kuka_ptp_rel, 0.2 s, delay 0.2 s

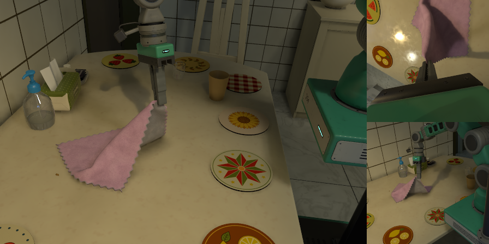R joints 3 33 20 67 -30 68 -15, 583 61 933, -16 20 -97, 61 -75 -25, 4. Torso joints 542. Camera 454 792 1357, 7 -83 -55, -99 -12 5

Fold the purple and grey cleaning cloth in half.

PTP_REL {A1 0.12, A2 -0.07, A3 0.03, A4 0.05, A5 -0.01, A6 0.02, A7 -0.10}
GRIP(0.0)
